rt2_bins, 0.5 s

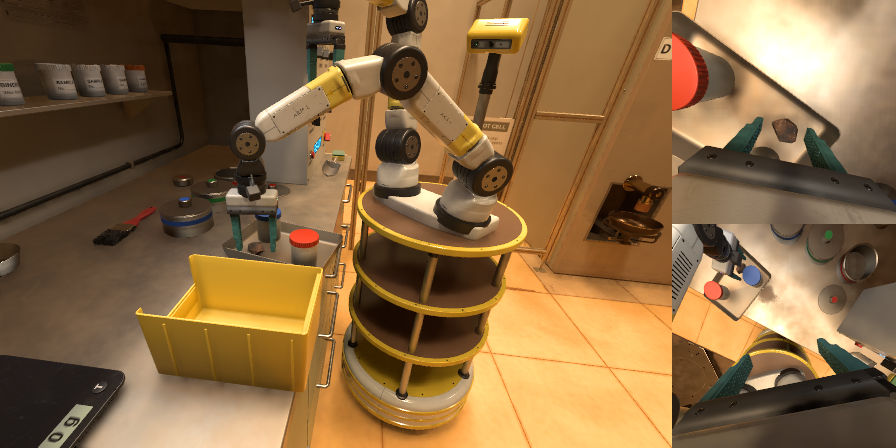R 395 -187 1286, -1 0 -100, -6 -100 0, 110. L 670 -80 923, 0 0 -100, 82 -58 0, 71. Camera 948 549 1332, -58 -68 -45, -78 63 5

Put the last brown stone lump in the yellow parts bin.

0 128 128 128 128 128 128 0 128 128 127 128 128 128 183
